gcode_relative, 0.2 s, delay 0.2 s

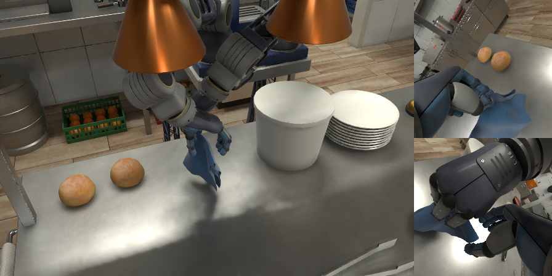R 770 -354 168, 0 0 -100, 3 100 0, 46, tips 13 10 105, 18 69 105, 3 69 105, -11 69 102. L 693 -364 160, 0 0 -100, 9 100 0, 0, tips 13 -26 103, 18 -37 104, 4 -35 104, -11 -38 103. Camera 1358 -541 677, -75 24 -61, 33 95 -3

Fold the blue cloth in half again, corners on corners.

T1 G91 G1 X0.0 Y4.4 Z-12.2 A0.0 B0.1 C-0.5 S38.1
T1 M100 (thumb) 0.1 8.9 -0.9
T1 M100 (index) 0.0 -4.5 -0.2
T1 M100 (middle) -0.2 -2.2 0.4
T1 M100 (ring) 0.3 -5.7 0.2
